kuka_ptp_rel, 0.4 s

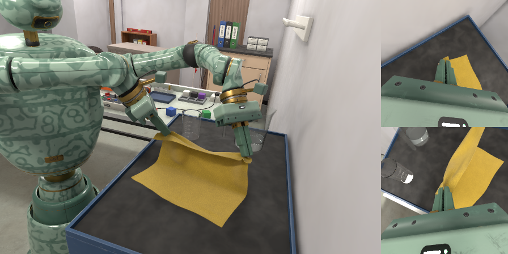R joints 116 -21 -90 58 -93 65 -16, 468 296 1087, 13 60 -79, 98 -22 0, 2. L joints -43 119 55 84 113 -63 36, 640 442 1088, 61 -2 -79, -3 -100 1, 2. Torso joints 275. Camera 1029 61 1400, -78 44 -44, 46 89 7

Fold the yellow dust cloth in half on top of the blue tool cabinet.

R: PTP_REL {A1 1.26, A2 5.14, A3 -5.60, A4 15.42, A5 -10.06, A6 -6.83, A7 27.24}
R: GRIP(0.0)
L: PTP_REL {A1 -7.13, A2 3.30, A3 3.57, A4 -0.02, A5 2.04, A6 6.59, A7 -10.48}
L: GRIP(1.4)
SET_torso({t1 -1.2})
